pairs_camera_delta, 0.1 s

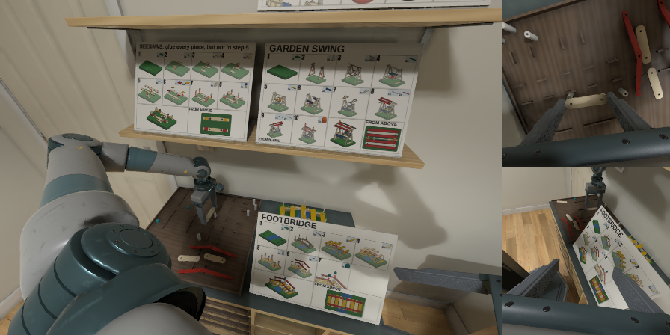R 273 248 334, -53 30 79, 66 -44 61, 113. L -194 212 832, 0 81 59, -32 56 -77, 89. Base. Head 42 36. Camera 741, 0 -81 -59

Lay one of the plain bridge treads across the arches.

R: position x=+1 y=+0 z=+1 | L: position x=+67 y=-7 z=-5 rotation rx=+0.0 ry=+0.0 rz=+0.1 grip=-4 | base forward=+0 left=+0 turn_left=+0.0
